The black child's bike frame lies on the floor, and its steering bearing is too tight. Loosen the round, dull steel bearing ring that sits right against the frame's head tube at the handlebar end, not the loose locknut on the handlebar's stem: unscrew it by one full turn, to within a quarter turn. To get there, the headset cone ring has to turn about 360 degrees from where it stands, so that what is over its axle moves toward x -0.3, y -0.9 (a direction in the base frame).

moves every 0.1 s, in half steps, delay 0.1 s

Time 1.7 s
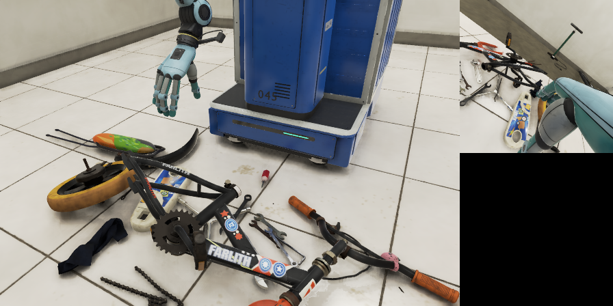C532 R461601478500600500453500412114t518487647i525624648m505625649r485625645l467623622e445438498

hold
Rm500498500
Ri497500500m500477498r500488501l500497501
Ri495500500m500448482r500451492l502474508
Ri494500499m502437454r502431465l507437495
Rm503456450r503443437l509430461
Ri498502499m502483466r503476446l506457446
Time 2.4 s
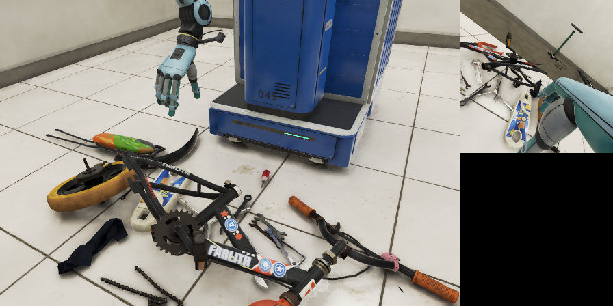C532 R461601478500600500453500412090t518487647i520622649m505569627r485572633l469589630e445438498

Rl501490459
Rm500499493l500501485
Rt500501500i500502499m500500495l500502495
R502500499l501500498
R503500495t500503501i500501500l501500498
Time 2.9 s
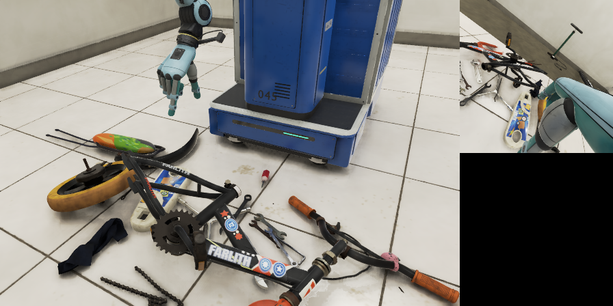C532 R461601478500600500453500412080t518488647i518619649m507552589r488548579l474547573e445438498

R511500490500498500500t500502501l500500498
R517500484499496502500t500503501i500502500
R527500476499494502500i500499500l500500499
R533500469499492502500t500501500i500499500
R539500463499488502500t500502500i499500500
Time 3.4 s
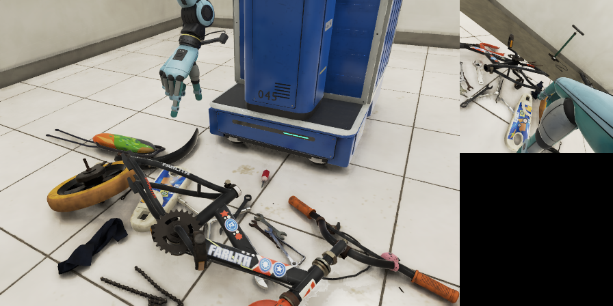C532 R463601475499600500455500411077t518491648i518619649m507552589r488548579l474547571e447439494

R545496456499488502500t500507502i500497501m500500499r500500499l501500499
R553496448499486502500t500501500i500503499r500499500l501500500
R559498443499484502500t500501500i500500499
R563498436499482504500t500507501i500495501m500500499r500500499l500500499
R569498429499482504500t500497499i500501499m500500501r500501500l500500501
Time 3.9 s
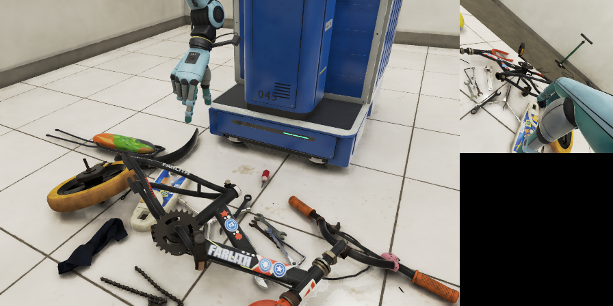C532 R474601465498600500464499407073t518494649i518616650m507552588r488547579l475546571e455439479

R572500424499480504500t500497499i500499499l500500501
R574504424499478504500t500499499i500500499m500500501l500500501
R575506421498478506500i500496500
R580508418497476505500t500503500
R585510415497476505500t500503500i500497500
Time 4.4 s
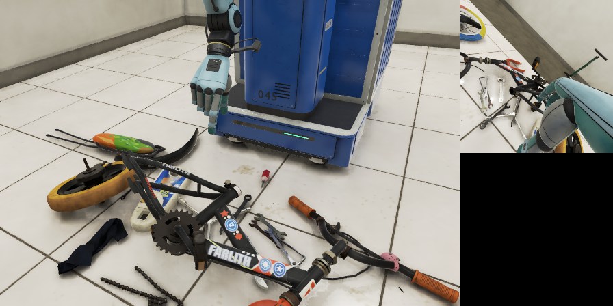C532 R489601448494600499479498402068t518496649i518613649m507552589r488548579l474546571e473440457

R587512415499474504500i500498500
R587512415499474504500t500502500i500497500
R585514415499472504500t500502500e603510430
R582520416498472506500i500497500
R580526418498472506500t500502500
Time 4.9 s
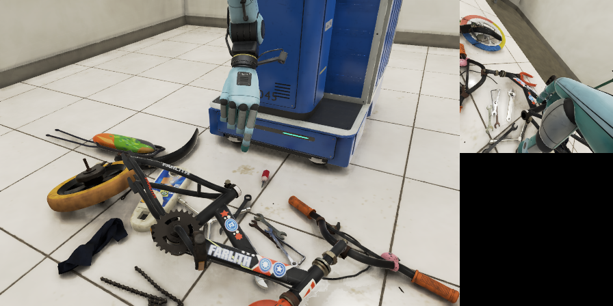C532 R508603429490599497498497400062t518500649i518608649m507552589r488548579l474546571e498441439

R576526417497472505500i500497500
R572526418497472503500t500502500
R567526420497472503500t499505499i499497500
R567528427499472504500t499502499
R562528430498472506500t500502500i500497500
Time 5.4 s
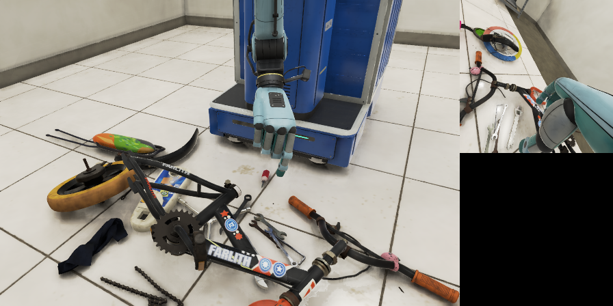C532 R524610411487599494520497402056t518504649i518604649m507552589r488548579l474546571e518446429

R559532433498472506500t500504500i500497500
R554532436499474504500t500505500i500497500
R549534439499474504500i500497500
R546534444499476504500t500504500i500497500
R542536449499476504500t500506500i501494500m500500499r500500499l500500499
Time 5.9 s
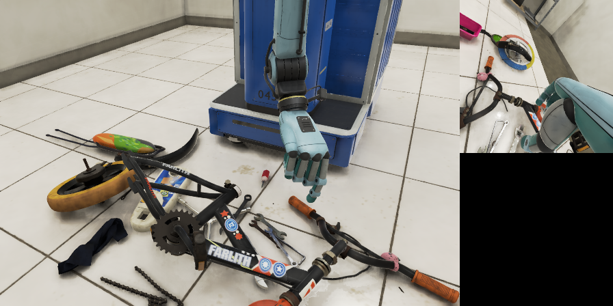C532 R537617395484598491540498408048t518510648i518600649m507552589r488548579l474546571e529452424

R541534455497478503500t501516499i502485499m500500496r500500496l501500497
R537532460497478503500t500501500i500501500m500499500r500499500l501500500
R533532463499480504500m500500501r500500501
R528530466499482502500i499508500m500500502r500500502
R523528469499484502500
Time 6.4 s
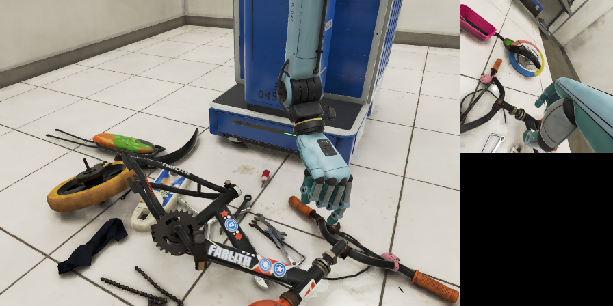C532 R546624385482598487555499417039t518516648i518595649m507552588r488548578l475546570e535459421

R520526470499486502500
R517522474499486502500
R516520479499488502500
R513514483498490501500
R511514489498492501500
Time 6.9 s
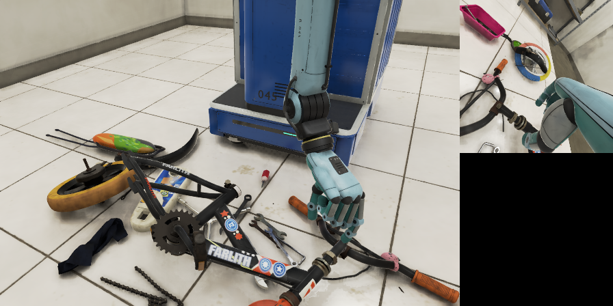C532 R550630379482597485564500424043t518514648i518598649m507552588r488548579l475546571e538465419

R506510491
R504506493500496500500
hold
hold
R500500500
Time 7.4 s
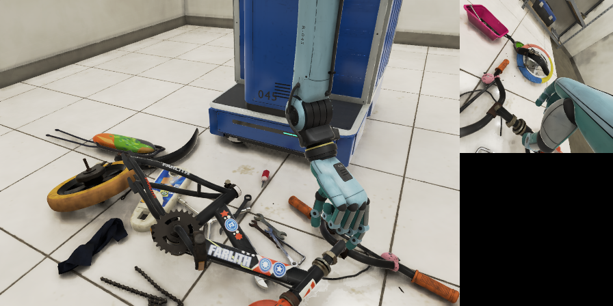C532 R552632376482597484568500426043t518514648i518598649m507552588r488548579l475546571e539468419

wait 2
R500500500
Re500502508
Re501504521
Re502504532
Re501506535
Re502506538
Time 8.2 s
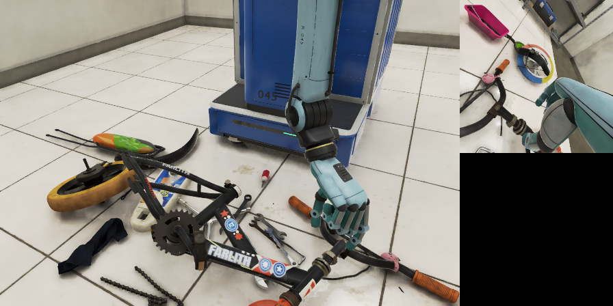C532 R552632376482597483568500427043t518514648i518598649m507552588r488548579l475546571e539468422

Re502508540
Re501508542
Re501510542
Re502510538
hold
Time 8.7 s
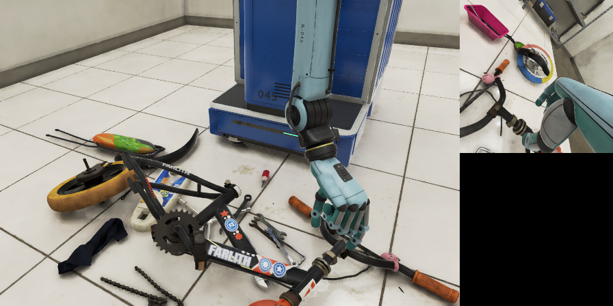C532 R552632376482597484568500427043t518514648i518598649m507552588r488548579l475546571e539470431

R502500499501500502500
R505500497505498505500
R508500494506498508500
R510502492508498510500
R512504493509498513500
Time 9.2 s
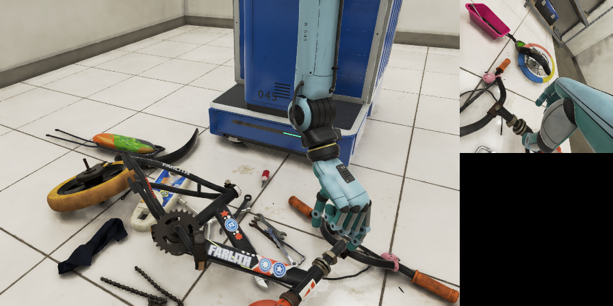C532 R552632376480597485568503427043t518514648i518598649m507552588r488548579l475546571e540470433

R515506491510496515500
R515506490512496516500
R518508488516496519500
R517508484518496519500
R519512484519496522500
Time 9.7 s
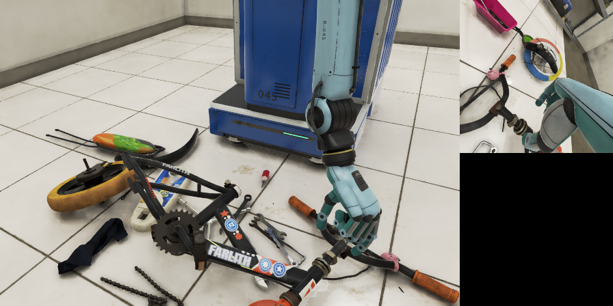C532 R555634374469595493569517429043t518514648i518598649m507552588r488548579l475546571e547470432

R517514482521496522500
R517516482523496523500
R516516479523496523500
R515520483523496523500e539534477
R513522483523496523500e540540475
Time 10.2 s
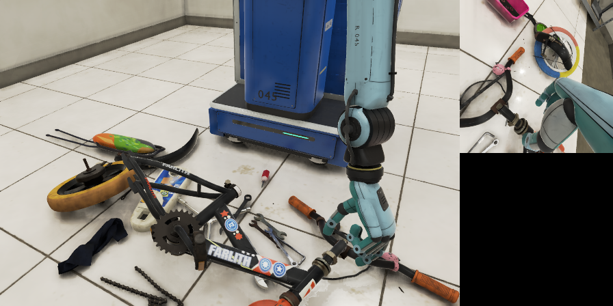C532 R558637371454588507566540436043t518514648i518598649m507552588r488548579l475546571e555475429

R512524487524496525500
R509524488524498525500
R507524489523498523500
R505524489523496523500
R502524492521496522500
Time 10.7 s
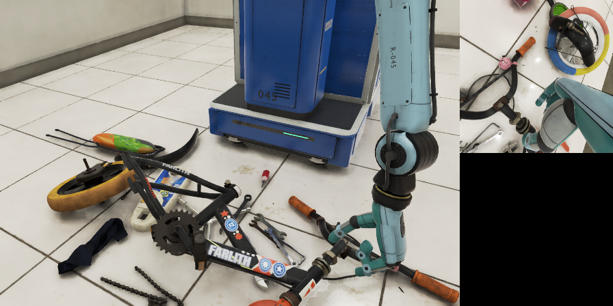C532 R559642369439576522558562448043t518514648i518598649m507552588r488548579l475546571e563486424

R502526494522496520500
R497526497520496520500
R495526497518496517500
R494524500514498516500
R492522500513498514500
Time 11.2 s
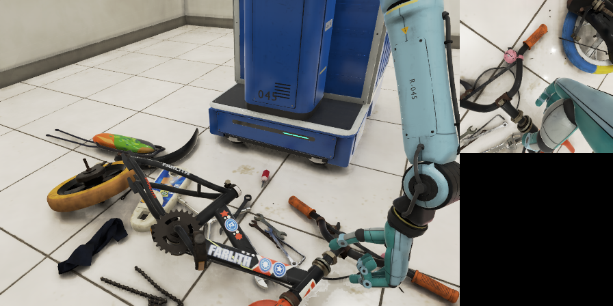C532 R558647368427561531549578461043t518514648i518598649m507552588r488548579l475546571e568502424

R491520504511498511500
R489518503510498511500
R488516507508498508500
R488512507
R492508506503498503500
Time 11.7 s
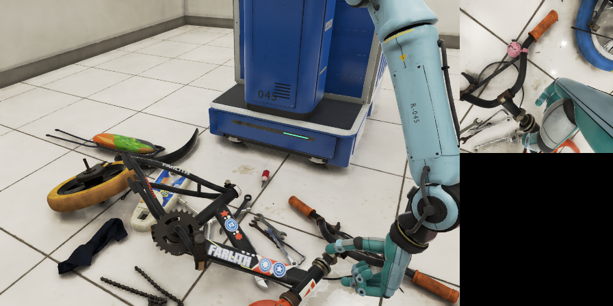C532 R556651369422551536542585469043t518514648i518598649m507552588r488548579l475546571e568517427

hold
hold
hold
R495502503
R490506506t500501500i500499500
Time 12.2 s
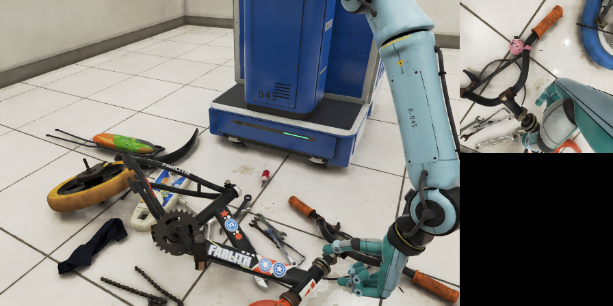C532 R555652370421550536541586470043t518514648i518598649m507552588r488548579l475546571e568518427

R486508507
R486508507
R486506505t500501500i500499500
R488506507t500502500i500498500
R490504508t500504500i500496500
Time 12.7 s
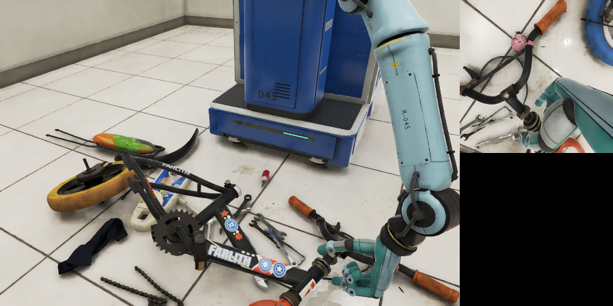C532 R552654371421550536541586470041t518515648i518596649m507552588r488548579l475546571e566518427

R490504506t500501500i500499500
R491504504t500503500i500497500
R491506504t500499500i500499500
Rt500501500i499500500
R496502501t500499500i500501500
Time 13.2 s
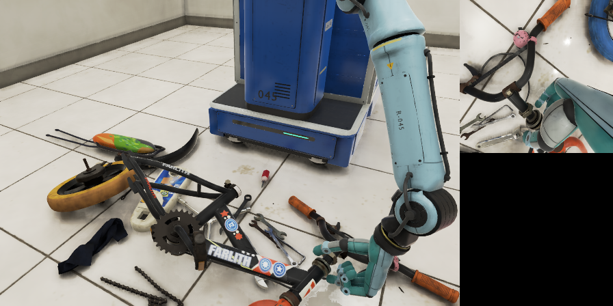C532 R550655372421550536541586470037t518517648i518593649m507552588r488548579l475546571e565518427

hold
hold
R498498499
hold
hold
hold
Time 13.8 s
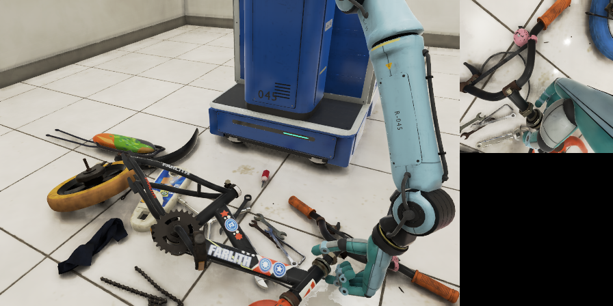C532 R549655372421550536541586470038t518517648i518594649m507552588r488548579l475546571e565518427

R499502502t500502500i500498500
Rt500504500i500496500
R499502502t501515498i501486498m500500497r500500497l500501498
Rt500502500i500498500m500500501r499500500l500501500
Rt500501500i500499500m500500501r500500501l500500501
R500500500t499501501i499503501
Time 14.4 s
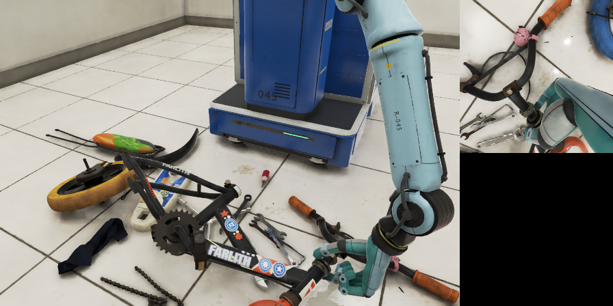C532 R549655372421550536541586470027t518525648i518587649m507552588r488548578l475547570e565518427

hold
Rt500504500
Ri500498500
Rt501514497i502485497m500500498r500500498l500500498
Rt502526493i503473493m500500496r500500496l501500497
Rt503533489i504469490
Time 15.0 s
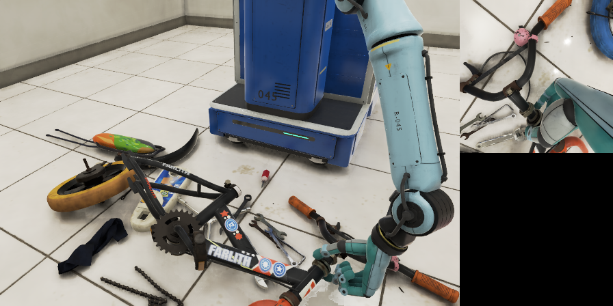C532 R549655372421550536541586470022t518528648i518585649m507552588r488548578l475547571e565518428

Ri504471491m500500496r500500496l501501497
Rt503533489i504470490m500500496r500500497l501501497
Rm500500496r500500497l501501497
Ri504471491m500500496r500501497l500500497
Rt503531490i505473492m500500496r500501497l500500497
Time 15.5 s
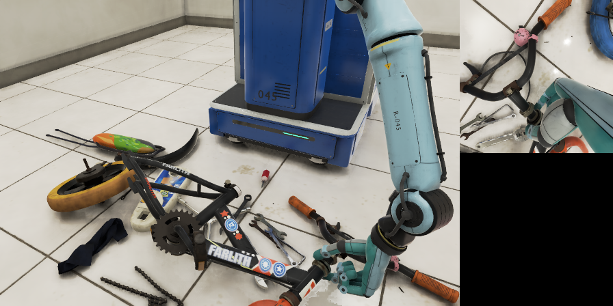C532 R549655372421550536541586470019t518530648i517583648m507552581r489548573l475548566e565518427

Rt502529491i504475493m500500496r499501497
Rt502527492i503476493m500501497r499501497l500501498
Rt502526492i503477493l500501498
Ri503478494m500502499r500501498
Rt501525493i503479494r500502499l500501499
Rr500502499
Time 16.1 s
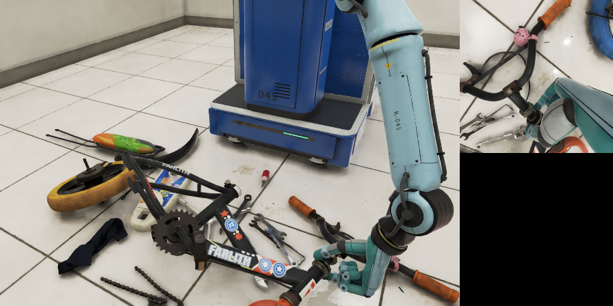C532 R549655372421550535542586470021t518530648i518583648m507554575r488551567l474549561e565518427

Rt502529491i504475493
R500500500498502499500t503532489i505472491
R500500500495502497500t502533489i504471491
R500500500490502491500
R499498502489502489500i503471490
R498498499485502486500
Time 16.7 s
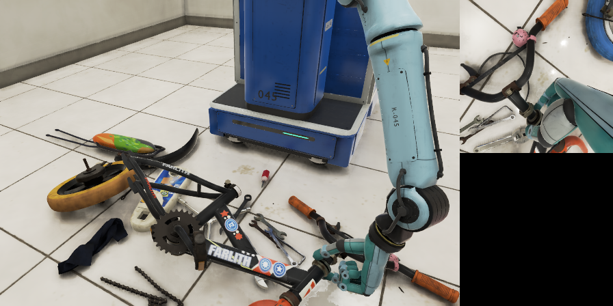C532 R549655372424555534545582465020t518530648i518581648m507554575r488551567l474550561e564513426

R498496501485502486500
R498496501484502483500
R498496501482502483500
R496496501482502483500t504532489i505474491
R498496501482502483500
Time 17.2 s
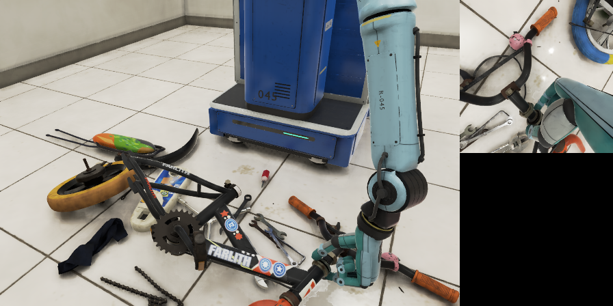C532 R549655373432568527553572455019t517530648i518581648m507554575r488551567l474550561e560502425

R498496501482502481500
R498496501484504483500
R498498501485502486500
R498500501489502489500t503532489i503472490
hold
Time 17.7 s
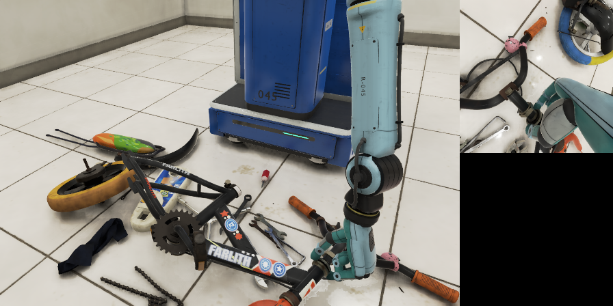C532 R549655373440577520559560446019t518531647i519581648m507554575r488551567l474550561e557496426

R500500500497500495500
hold
hold
hold
R500500500499500498500
R500500500497500497500
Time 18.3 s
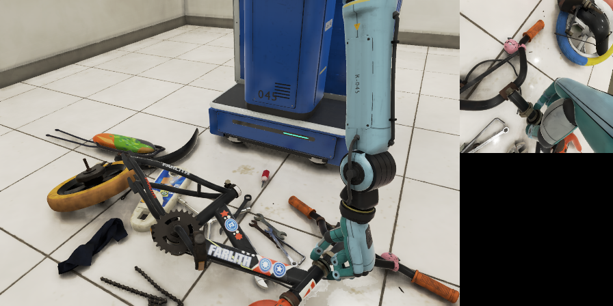C532 R549655373442579518561557445019t518531647i519581648m507554575r488551567l474550561e555495426

R498500499493502494500
R498498499490502491500
R498498501489502489500
R498498501487500486500
R498500501485502486500
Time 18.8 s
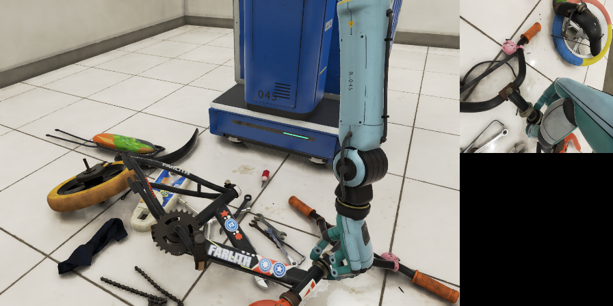C532 R549655373447584514563550441019t517531647i519581648m507554575r488551567l474550561e552492427

R498500501483502485500
R499500502483502485500
R498498501484502483500
R498498501486502484500
R498498501484502483500t505532489i504473491
